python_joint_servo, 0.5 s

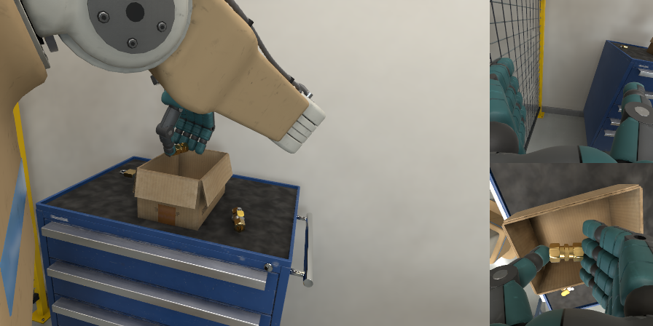R joints 21 64 102 67 -106 77, 486 -484 1156, 15 1 -99, 50 -86 7, 46, tips 0 -45 180, 43 27 186, 14 27 186, -14 27 186, -43 27 186. L joints 4 34 65 131 -58 -6, 563 334 995, 70 -71 -7, -69 -70 18, 156, tips 0 97 180, 43 -93 183, 14 -93 183, -14 -93 183, -43 -93 183. Torso joints 680. Camera -247 -195 1381, 78 -54 -32, -53 -84 11
right.servo_j([0.368, 1.116, 1.778, 1.170, -1.849, 1.346])
right.gripper.move(0.046)
right.move_thumb(0.000, -0.045, 0.180)
right.move_index(0.043, 0.027, 0.186)
right.move_middle(0.014, 0.027, 0.186)
right.move_ring(-0.014, 0.027, 0.186)
right.move_little(-0.043, 0.027, 0.186)
left.servo_j([0.075, 0.592, 1.140, 2.287, -1.020, -0.113])
left.gripper.move(0.156)
left.move_thumb(0.000, 0.097, 0.180)
left.move_index(0.043, -0.093, 0.183)
left.move_middle(0.014, -0.093, 0.183)
left.move_ring(-0.014, -0.093, 0.183)
left.move_little(-0.043, -0.093, 0.183)
torso.move(0.680)

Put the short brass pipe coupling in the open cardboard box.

right.servo_j([0.336, 1.094, 1.778, 1.140, -1.824, 1.334])
right.gripper.move(0.031)
right.move_thumb(0.000, -0.028, 0.177)
right.move_index(0.043, 0.019, 0.184)
right.move_middle(0.014, 0.019, 0.184)
right.move_ring(-0.014, 0.019, 0.184)
right.move_little(-0.043, 0.019, 0.184)
